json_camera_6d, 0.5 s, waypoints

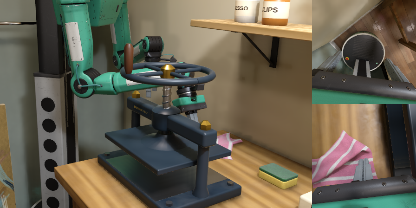R 134 95 1269, 20 97 -10, -81 11 -57, 1. L -19 -56 1655, -3 96 28, -21 26 -94, 110. Camera 1306, 3 -96 -27
{"right": {"position": [0.134, 0.095, 1.269], "rotation": [0.548, -0.197, -0.813, -0.812, 0.107, -0.574], "gripper": 0.001}, "left": {"position": [-0.019, -0.056, 1.655], "rotation": [0.978, 0.086, -0.190, -0.206, 0.265, -0.942], "gripper": 0.110}}

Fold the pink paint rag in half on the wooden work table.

{"right": {"position": [0.227, 0.120, 1.234], "rotation": [0.562, -0.143, -0.815, -0.803, 0.143, -0.579], "gripper": 0.026}, "left": {"position": [-0.019, -0.056, 1.655], "rotation": [0.978, 0.085, -0.190, -0.206, 0.264, -0.942], "gripper": 0.110}}
